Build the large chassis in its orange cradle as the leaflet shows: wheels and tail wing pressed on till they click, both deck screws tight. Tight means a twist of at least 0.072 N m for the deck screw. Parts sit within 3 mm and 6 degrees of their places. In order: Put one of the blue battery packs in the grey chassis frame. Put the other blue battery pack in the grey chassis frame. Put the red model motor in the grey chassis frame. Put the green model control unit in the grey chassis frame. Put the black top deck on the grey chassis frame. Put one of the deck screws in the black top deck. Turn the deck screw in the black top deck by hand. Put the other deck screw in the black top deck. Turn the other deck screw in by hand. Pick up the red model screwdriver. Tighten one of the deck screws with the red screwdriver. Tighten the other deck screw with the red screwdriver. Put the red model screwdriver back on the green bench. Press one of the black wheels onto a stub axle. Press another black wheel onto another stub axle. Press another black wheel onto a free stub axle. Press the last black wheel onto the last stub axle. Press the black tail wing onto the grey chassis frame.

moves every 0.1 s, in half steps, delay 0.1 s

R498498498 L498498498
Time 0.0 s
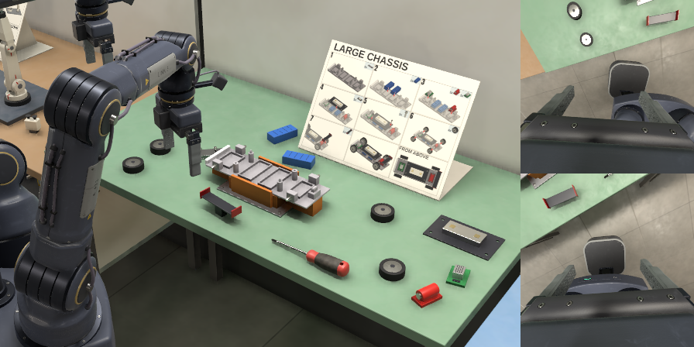C532 R459704582499600500552500415110e434634508 L406689651500600500551500414110e337637616

B504502500
B514506500
B528511500
B540515500
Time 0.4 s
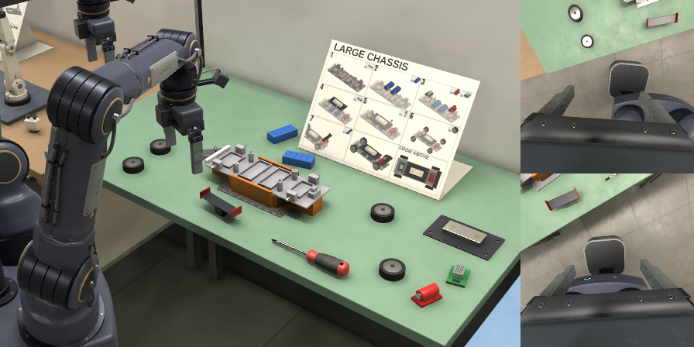C532 R462704587500600500552500415110e438634513 L409689655500600500551500414110e340637621

B549519500
B554521501
B554521501
B550520500
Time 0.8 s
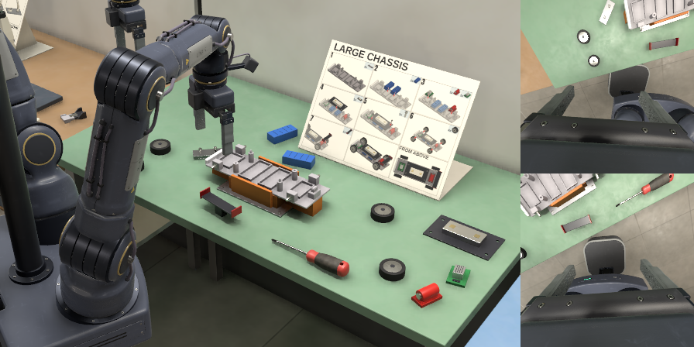C532 R475704604499600499552500415110e448634527 L423689673499600500552500414110e351637635

B545518500
B534513500
B521508500
hold
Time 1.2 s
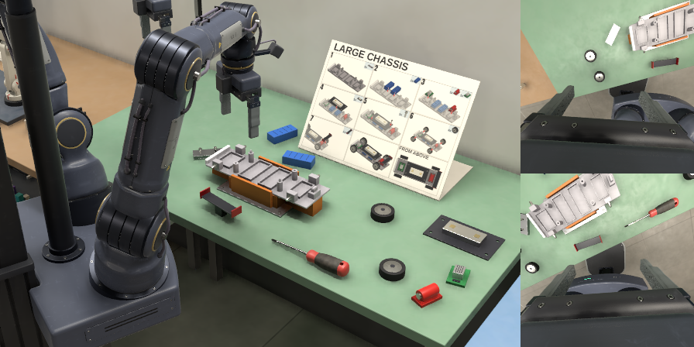C532 R487705620499600499552500415110e462634545 L434689689499600499552500414110e364637653

hold
hold
hold
R504502502
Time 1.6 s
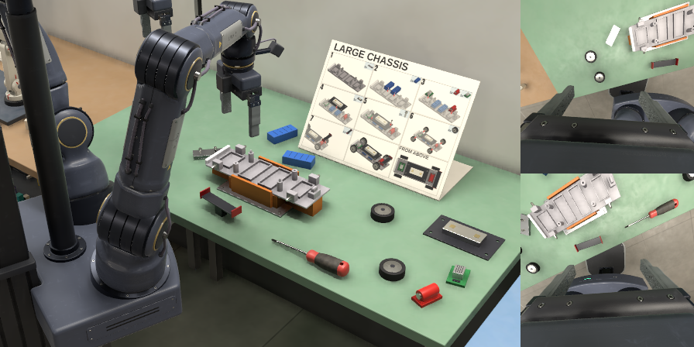C532 R486704619500600500552500415110e462634545 L434689688500600500552500414110e364637653

hold
hold
L518518506500500500460
L540538516500500500460
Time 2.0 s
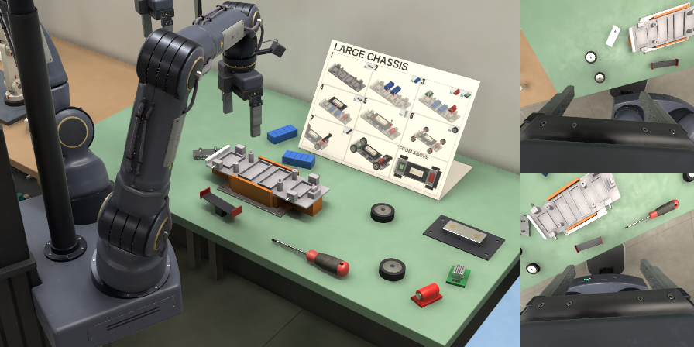C532 R486704620499600499552500415110e462634545 L434689688500600500552500414110e365637653

L558556524500498500460
L564564528500498500460
L572570532500498500462
L578574534
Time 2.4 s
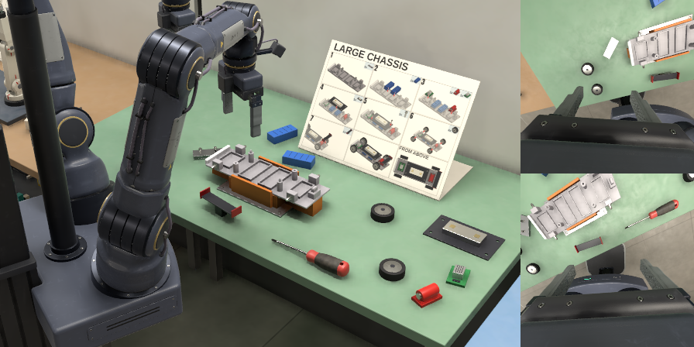C532 R486704620500600499552500415110e462634545 L450704695499600499553500415065e379637663

L580578536502498498500
L578578536
L580578536502498498500
L580578536
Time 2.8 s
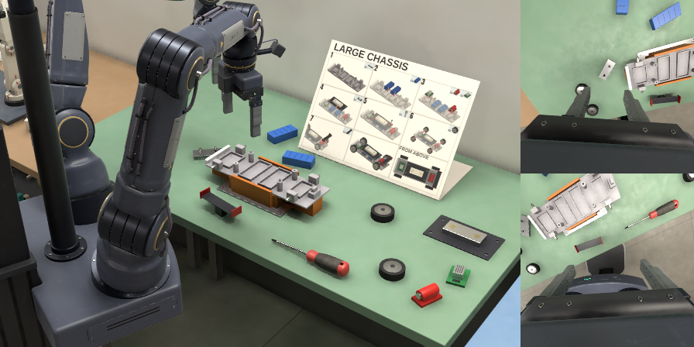C532 R486704620500600500552500415110e462634545 L465719702499600499554500416056e393641671

L584580536500498498500
L586580538
L584580538502496498500
L580580538
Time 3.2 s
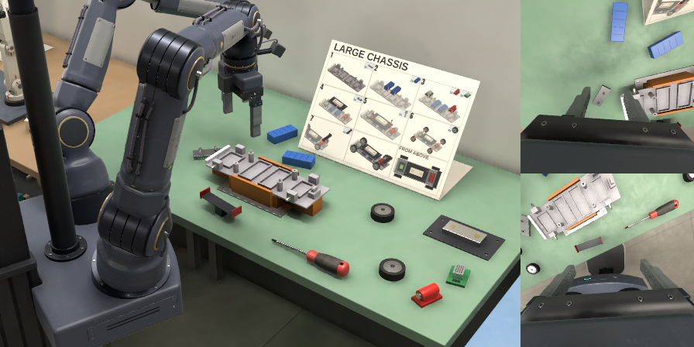C532 R486704620500600499552500415110e462634545 L483737711499600499555500416056e412651681

L580578536
L576574534
L568566530502498498500
L554554526
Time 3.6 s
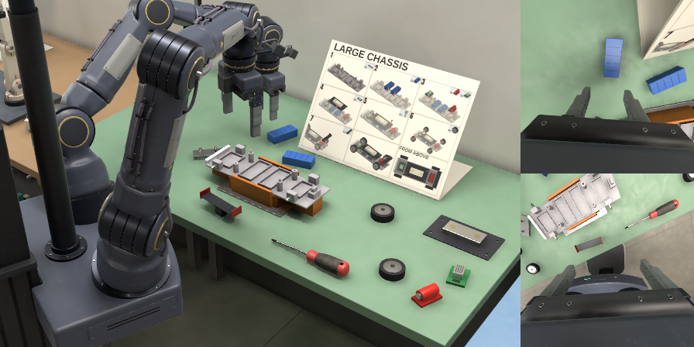C532 R487704620500600500552500415110e462634545 L499754718499600499556500417056e431668686

L544540520
L532528516
L516514508500498500500
hold
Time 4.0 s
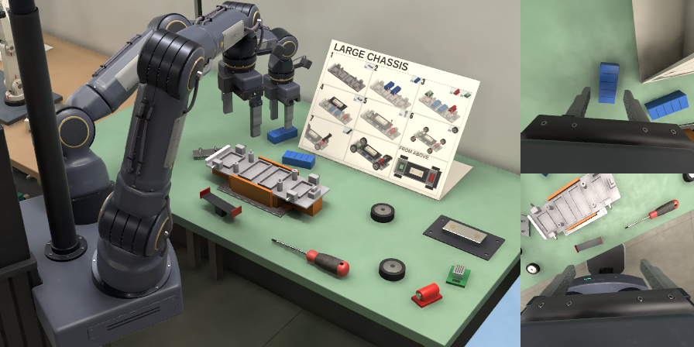C532 R486704620500600499552500415110e462634545 L508763723499600500557500418056e441682688

hold
hold
hold
L500498498
L500508498
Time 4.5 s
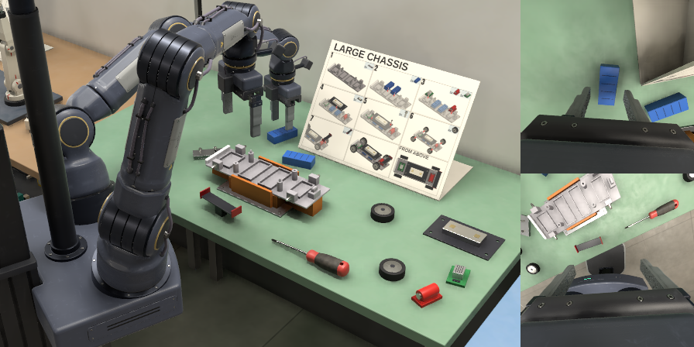C532 R486704619499600499552500415110e462634545 L508763723499600499557500418056e442683688

L500530498
L500542498
L500538498
L498524498
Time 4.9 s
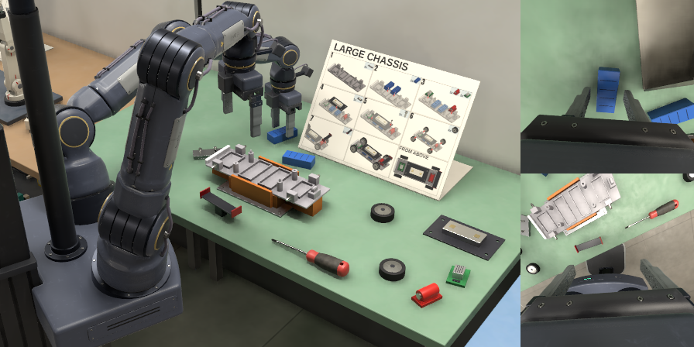C532 R486704620499600499552500415110e462634545 L509769723499600499557500418056e443686688

hold
hold
hold
L498498498500500500460
L498498498500500500460
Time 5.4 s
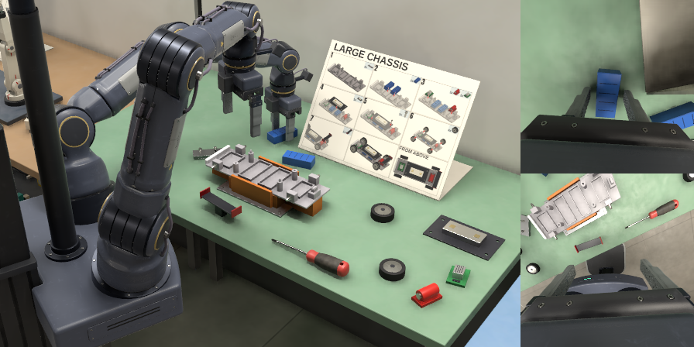C532 R486704619499600499552500415110e462634545 L509772723499600499557500418056e443687688

L498498498500500500460
L500498498500500500460
L500498498500500500466
hold
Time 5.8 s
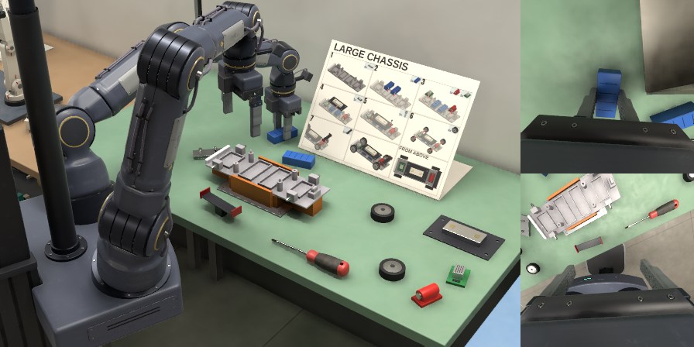C532 R486704620499600499552500415110e462634545 L509772723499600499557500418034e443688688

L498488498
L498470500
L498450500
L500436500
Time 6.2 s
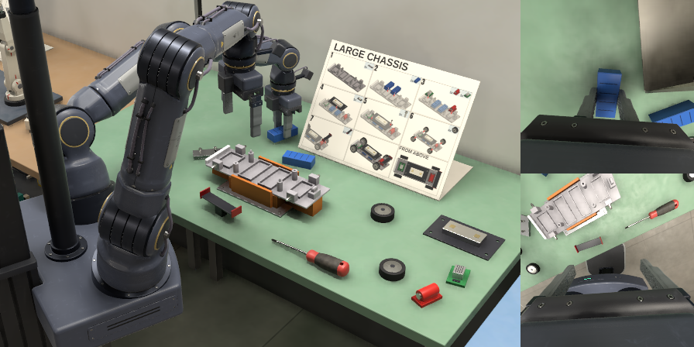C532 R486704620499600499552500415110e462634545 L509769723499600499557500418034e443686688

L500446498
L498472496
hold
hold
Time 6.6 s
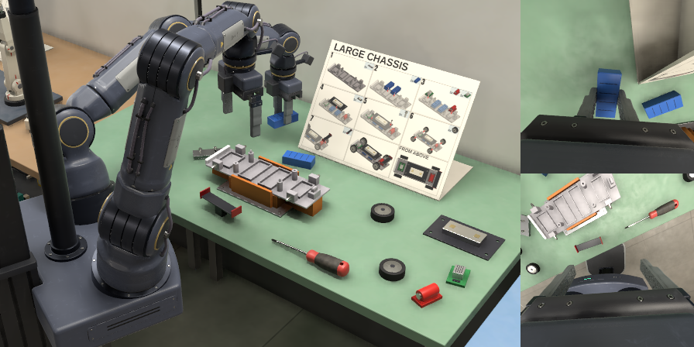C532 R486704619499600499552500415110e462634545 L509759723499600499557500418033e442682687

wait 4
L498496498
hold
hold
L498498498
L496498492
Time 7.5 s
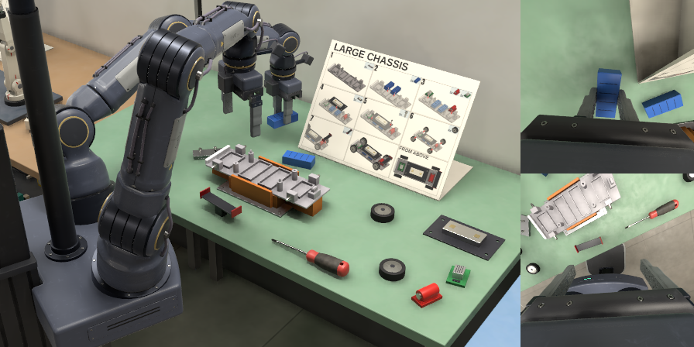C532 R486704620499600499552500415110e462634545 L509759723499600499557500418033e442682687

L494494468500496498500
L494490440502492498500
L492486414502490500500
L492486394500488500500e486448470
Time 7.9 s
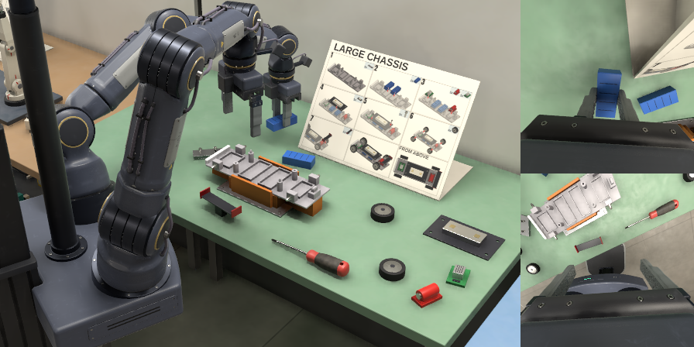C532 R486704620499600499552500415110e462634545 L508759714500600500560500420033e439673683

L490484382498484500500
L488482376498484500500
L490482376500484500500
L492482372500484500500
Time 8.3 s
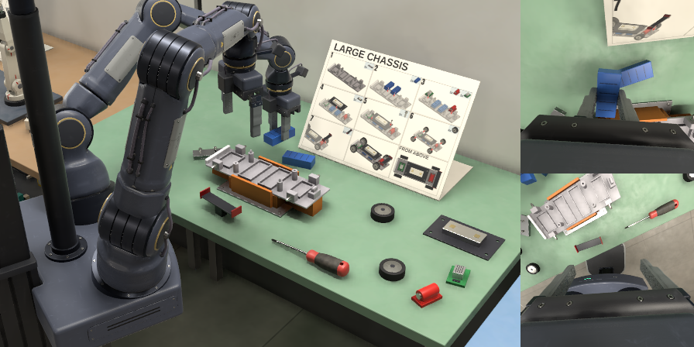C532 R486704619499600499552500415110e462635545 L506756689500600500569500428033e436662674

L492484378500486500500
L490486384500486500500
L490492398498486500500
L490502414498488502500
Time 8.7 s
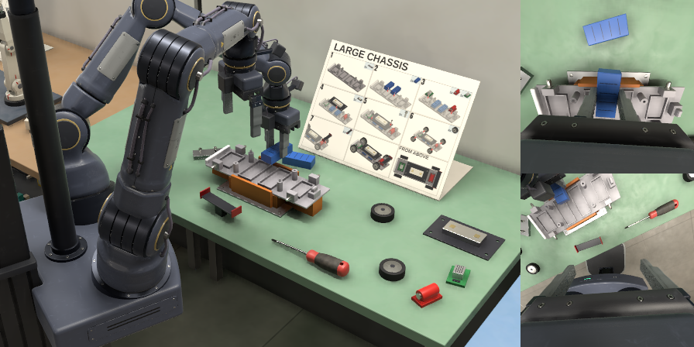C532 R487704619499600499552500415110e462635545 L505753666500600500576500435033e436656665

L494518444
L496530472500498500500
L496524490
hold
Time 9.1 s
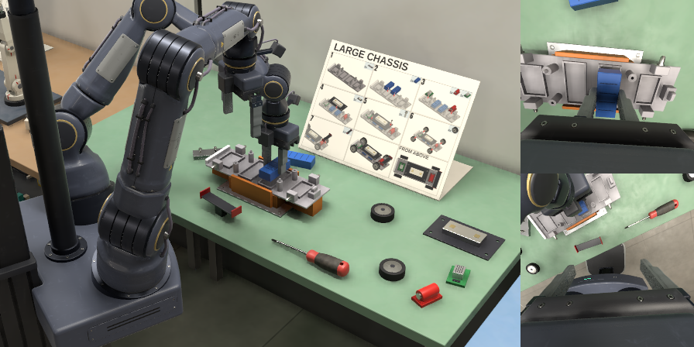C532 R487704619499600499552500415110e462635545 L504757653499600500580500439033e439655659

hold
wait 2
L500498500
L500498502
hold
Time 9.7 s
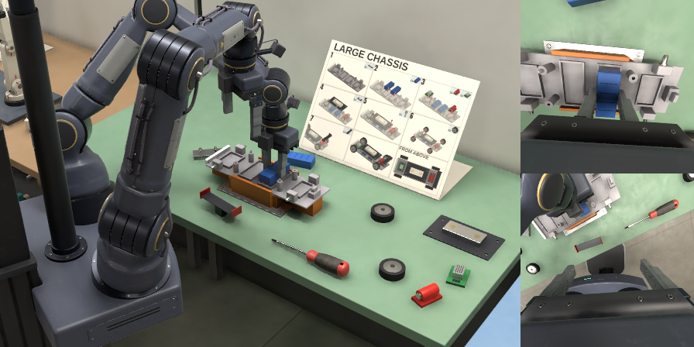C532 R487704619499600500552500415110e462635545 L504758653500600500579500439033e439655659

hold
hold
L498500500500500498500
L500504500502500498500
L500508502502500498500
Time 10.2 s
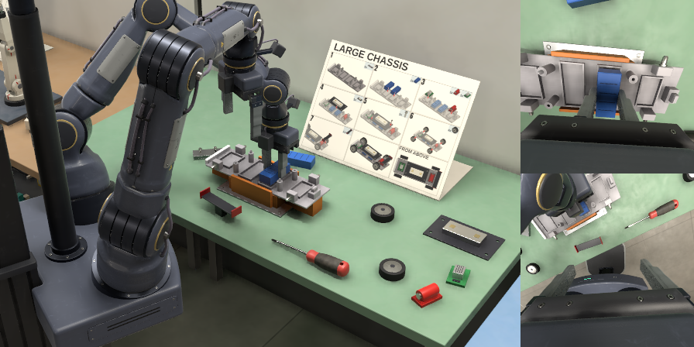C532 R487704619499600500552500415110e462635545 L504758653500600500579500439033e439655660

L498508500
L496508500
L498506498
hold
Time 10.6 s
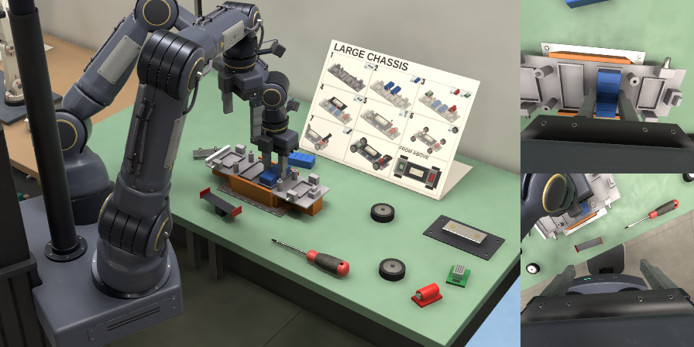C532 R487704619499600500552500415110e462635545 L504760653501600501579500439033e439656659

hold
hold
L498500500500500500515
hold
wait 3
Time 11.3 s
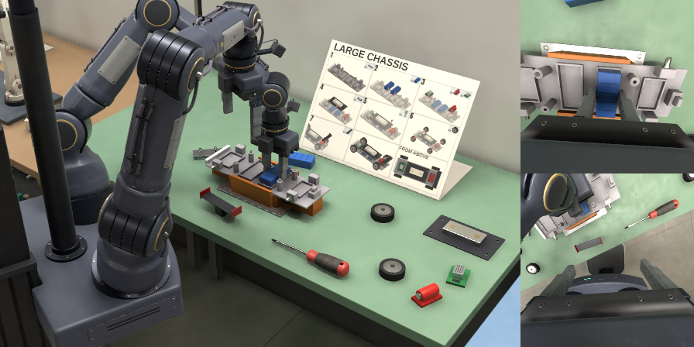C532 R487704619499600500552500415110e462635545 L504760653500600500579500439043e440656659

hold
hold
hold
L502470506500508500500
L508446518500520500507
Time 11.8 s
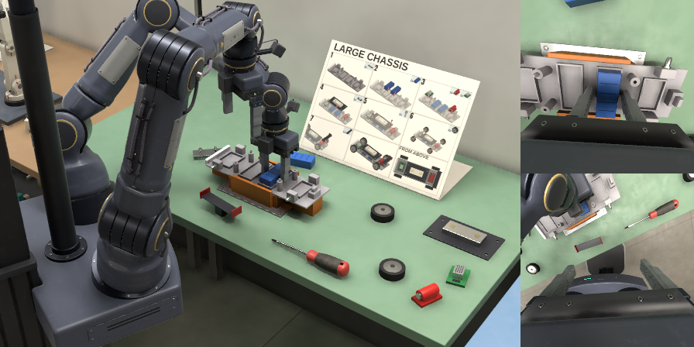C532 R487704619499600500552500415110e462635545 L504760653500600500579500439048e440656659

L516452544500544500500
L526476568500568500500
L534492584500584500500
L538498586500588502500
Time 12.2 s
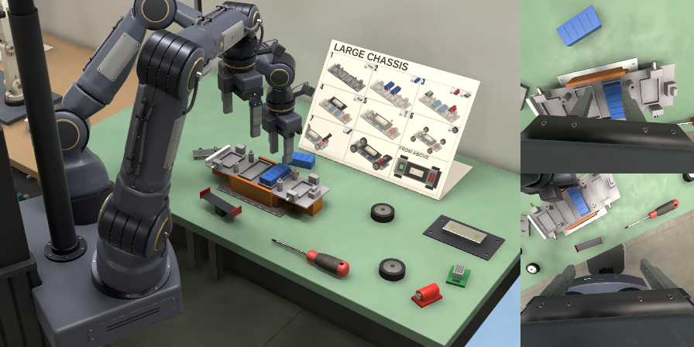C532 R486704619499600500552500415110e462635545 L509752664501600500550500413052e438657665

L536500586500588502500
L534506582500584500500
L530520574500576500500
L524536558500562500500
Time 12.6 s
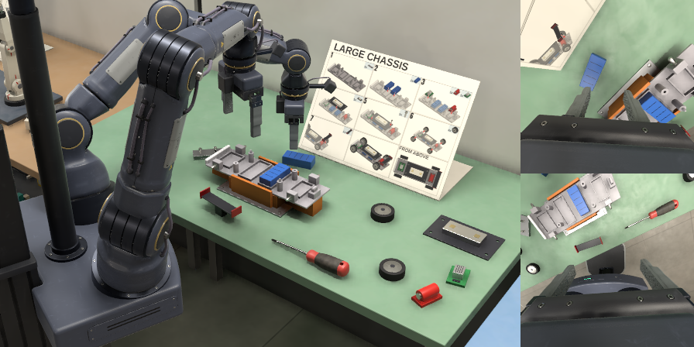C532 R487704619500600500552500415110e462635545 L517753683499600500489499401055e442668675

L514546536502538500500
L504544512502516498500
L498526500
hold
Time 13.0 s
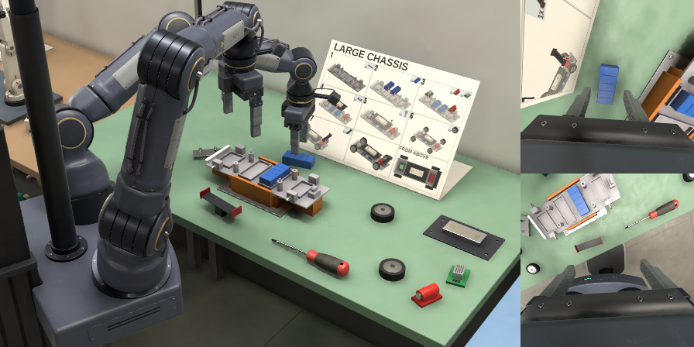C532 R487704619499600500552500415110e462635545 L519762690499600500465500406055e446678679

hold
hold
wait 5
L498520498500502500500e504516508
L498540498500504500500
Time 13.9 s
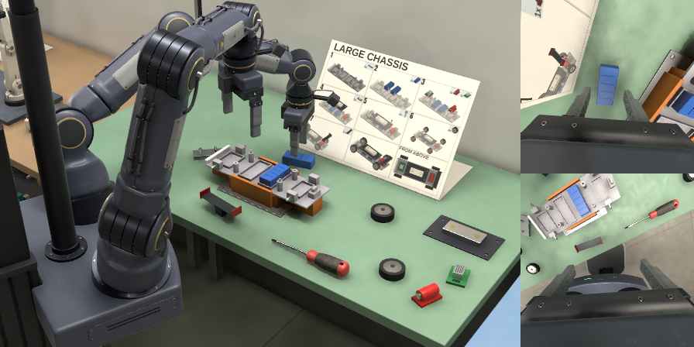C532 R486704619499600499552500415110e462635545 L519762690500600500465500406055e446678679

L498544500500506500500
L498534498
L498516498500502500500
hold
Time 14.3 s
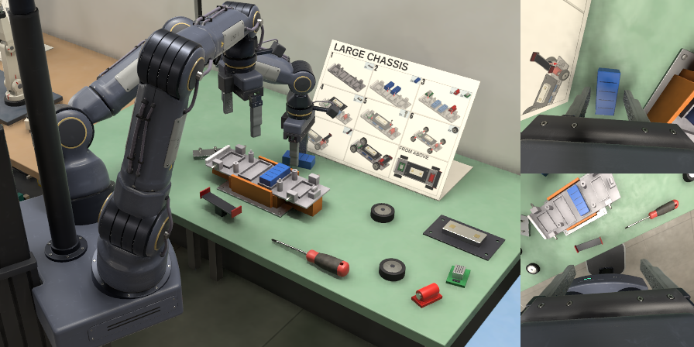C532 R487704619499600499552500415110e462635545 L519771689499600500462500407055e447683681

L498498500
L498498500500500500460
L498498500500500500460
L498500498500500500460
hold
L498498498500500500460
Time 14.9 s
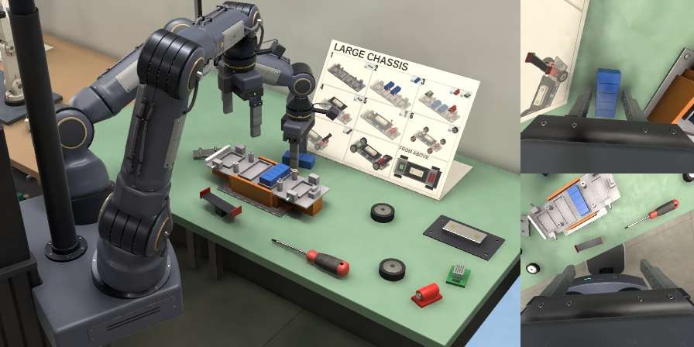C532 R486704619499600499552500415110e462635545 L519772689499600500462500408036e447683681

L498498500500500500490
L498494500500500500490
L498478500500500500490
L500458498
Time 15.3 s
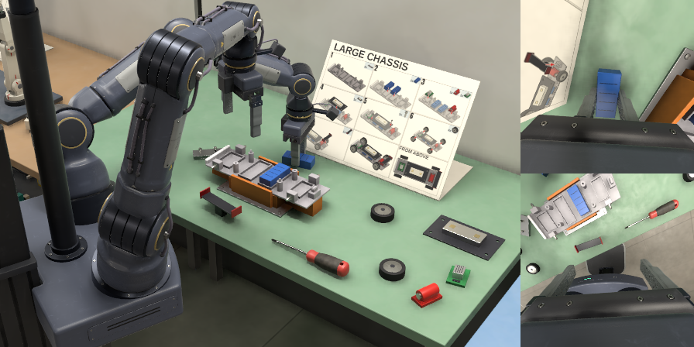C532 R487704619499600499552500415110e462635545 L519771690499600500462499408034e447683681

L500444498
L498440498
L498462498
L498484500
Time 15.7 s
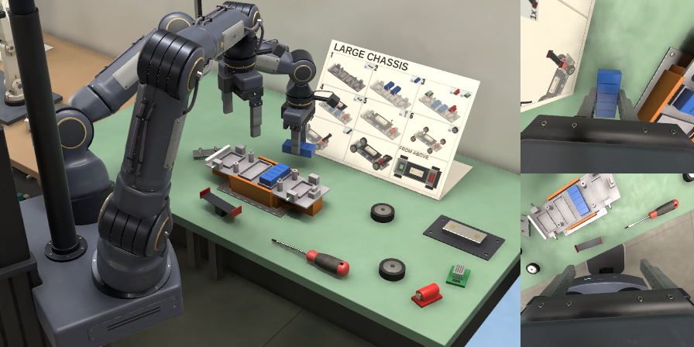C532 R486704619499600499552500415110e462635545 L519761689499600500462499408034e445678680

hold
hold
hold
hold
L484490484502480498500
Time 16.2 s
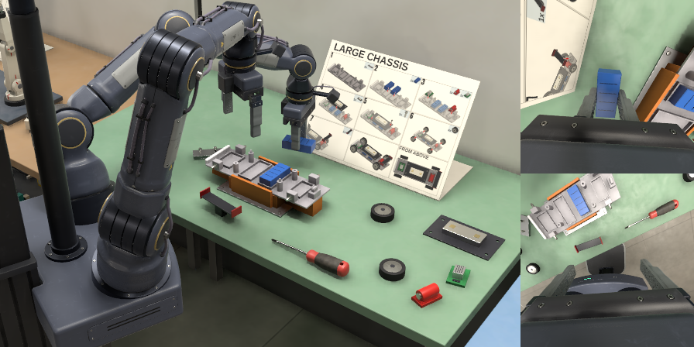C532 R487704619499600499552500415110e462635545 L519760690499600500462499408034e445677680

L466480466500458498500
L452472454500440500500
L444470448500428500500
L440466442500420500500
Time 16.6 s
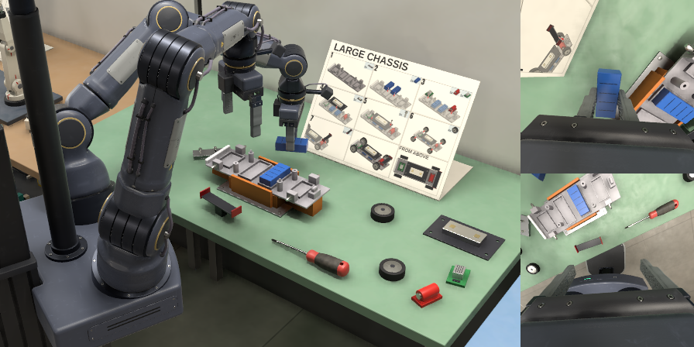C532 R486704619499600499552500415110e462635545 L512756682500600500496500400034e438665676

L436464438500414500500
L434466438500414500500
L436474440500416498500e454448466
L446500448500430498500e472466474
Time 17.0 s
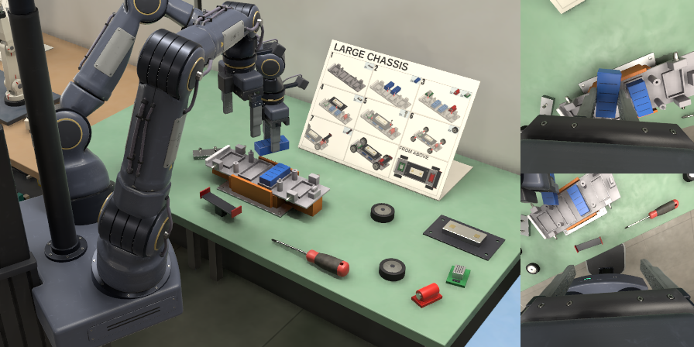C532 R486704619499600499552500415110e462635545 L500750671500600501548501412034e430654669

L460528462498448500500
R500500500 L478544478498468500500
L492544490
L498526496
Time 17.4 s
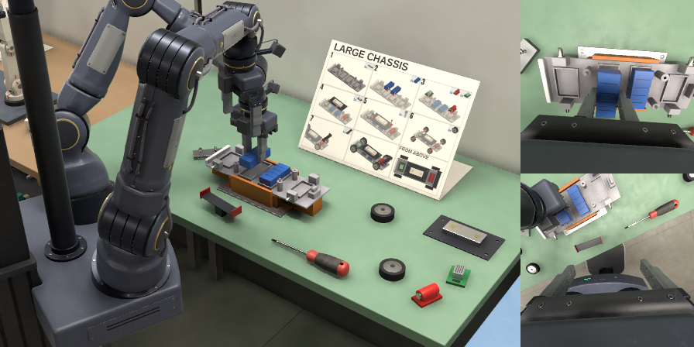C532 R487704619499600499552500415110e462634545 L491754662501600501579500439034e427649665

hold
hold
hold
L500500502500500502500
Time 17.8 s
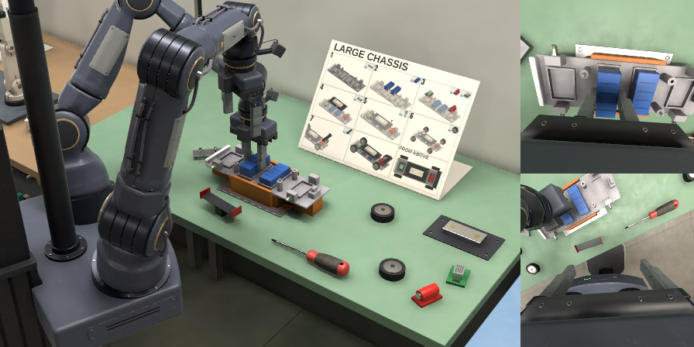C532 R487704619499600500552500415110e462634545 L491758662501600501579500439034e429650665

L500504504498500502500
L500508502
L498508500
L498508498
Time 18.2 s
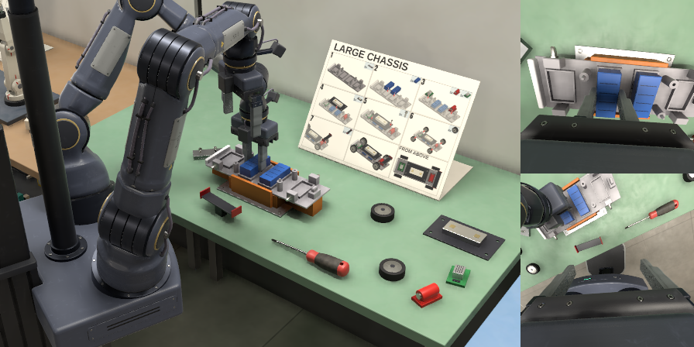C532 R487704620499600499552500415110e462634545 L492759663500600500579500439034e430652666

L498506498
hold
L498500500
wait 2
L498498500500500500515
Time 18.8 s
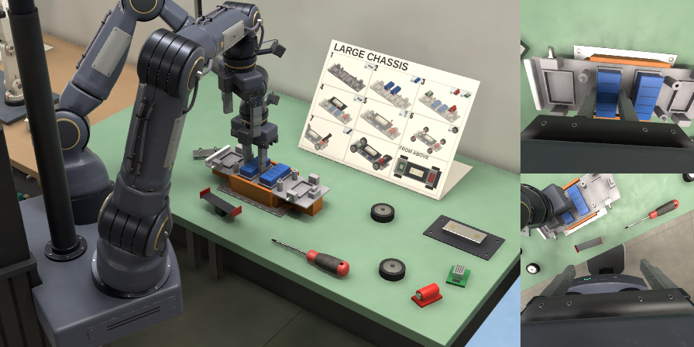C532 R487704619499600500552500415110e462634545 L491760663500600499579500439034e431652666

hold
hold
hold
hold
hold
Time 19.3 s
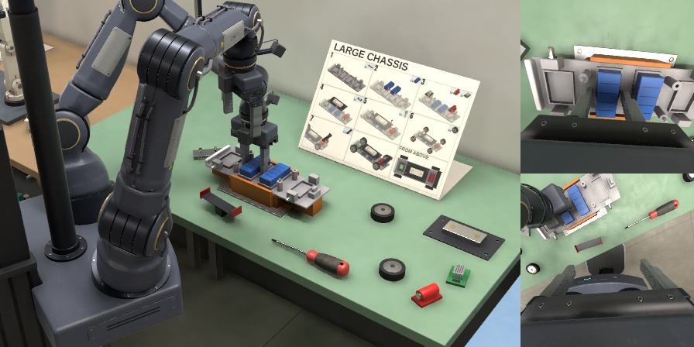C532 R487704619499600500552500415110e462634545 L491760663500600499579500439049e430652666

L500500498
hold
hold
hold
R520512484500500500460 L492470500
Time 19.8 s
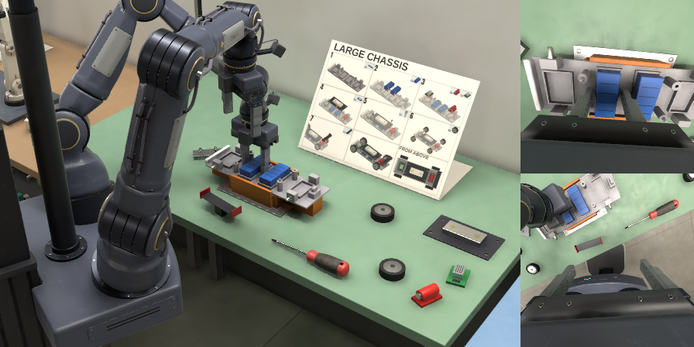C532 R487704619499600500552500415110e462634545 L492760663500600499579500439049e431652666

R544526470500500500460 L484442504
R564538458500498500460 L460434516
R576544450 L434442528
R584548444500498500460 L410448540
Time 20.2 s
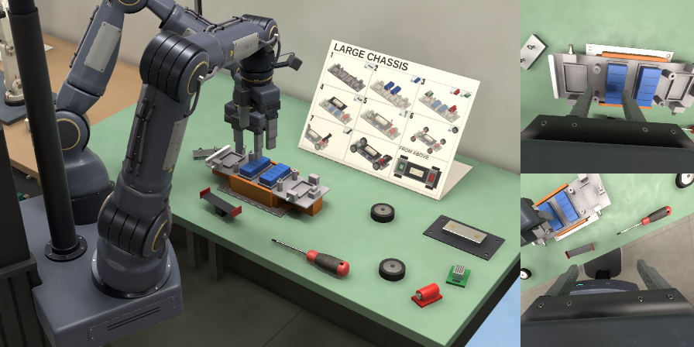C532 R497711613499600499553500415092e463635544 L486750665500600499579499439049e423647666

R588550442500498498460 L398452546
R590554440 L394454546
R590554440 L394456544500500502500
R592554440500498500500 L394456544
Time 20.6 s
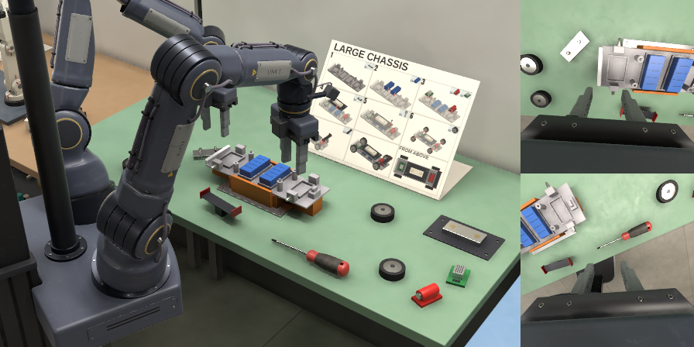C532 R519724599499600499554500416045e470637544 L462738676500600499579499439049e395638666

R590552440 L394456544
R592554440 L392456546
R590552442500498498500 L396458544
R592554440 L404460540
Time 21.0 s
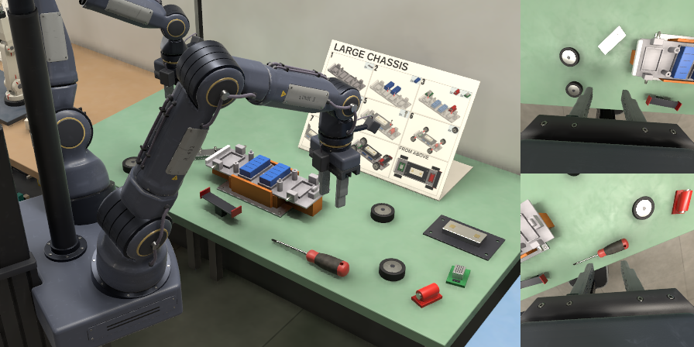C532 R537734588499600499555500416045e478641547 L442730684500600499579499439049e378636661

R592554440 L414464536
R592554440502498498500 L430470530
R592556442 L444476524
R592556440500498498500 L468486514
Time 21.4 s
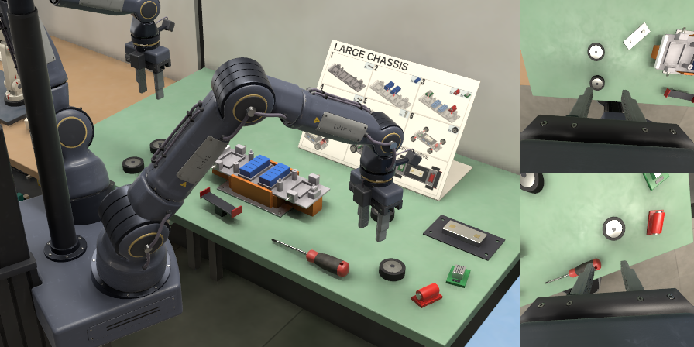C532 R557746575499600500556500417045e491649549 L425723691500600499579499439049e364637653

R586550446 L490496504
R576544450
R562536460500498498500
R548528470
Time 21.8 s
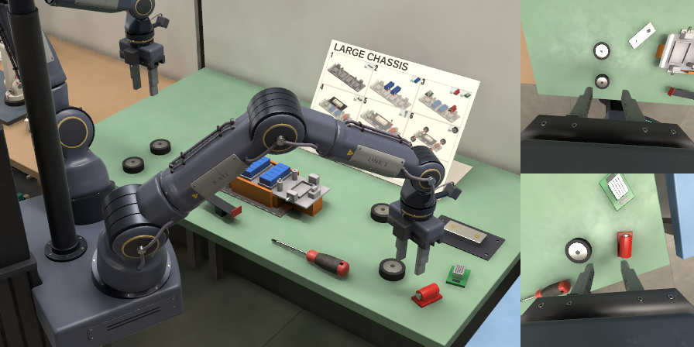C532 R575757564499600499557500418045e505663548 L423722692500600499579500439049e361637651

R536520480
R518508488
R504500496 L498498500
hold
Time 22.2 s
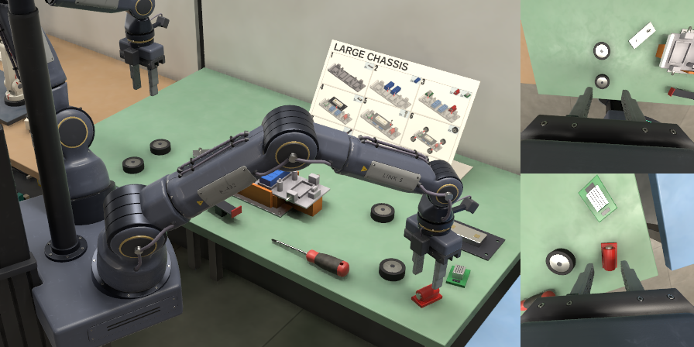C532 R582761560499600499558500418045e511671547 L423722692500600499579500439049e361637651

R498498502500500500500
hold
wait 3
L498500500
R496496498 L496500500
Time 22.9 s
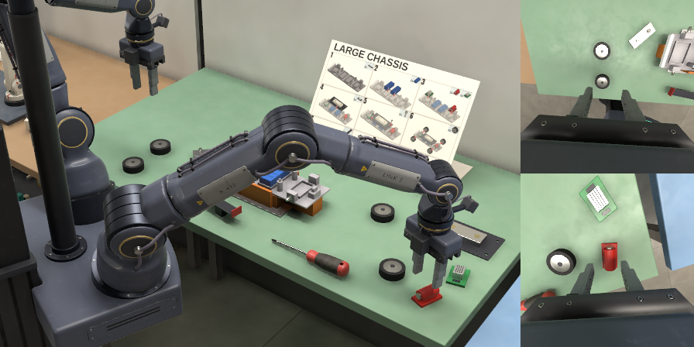C532 R582761560499600499558500418045e511671548 L423722692500600499579500439049e361637651

L496500500
hold
L498500500
hold
R502512498500502500500
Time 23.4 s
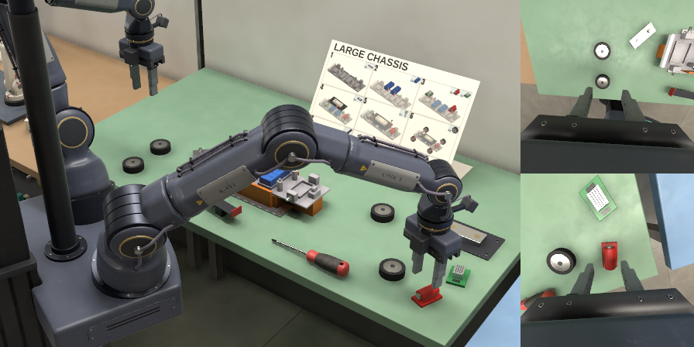C532 R581761560499600499558500418045e510671547 L422722693500600499579500439049e361637651

R506536496500506500500
R506550494500508500500
R502544496
R500530498
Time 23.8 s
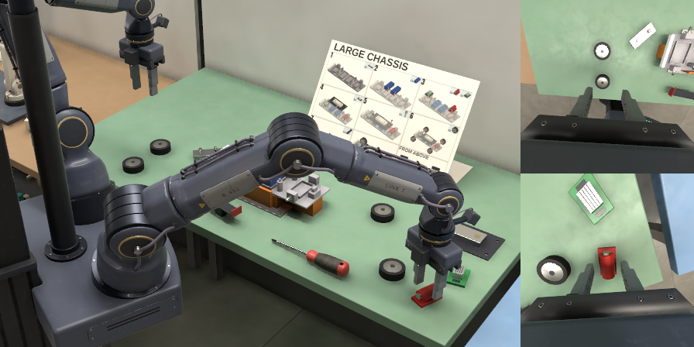C532 R583769559499600499554500416045e513675548 L423722693500600499579500439049e362637651

hold
R498500500
hold
R498498500500500500460
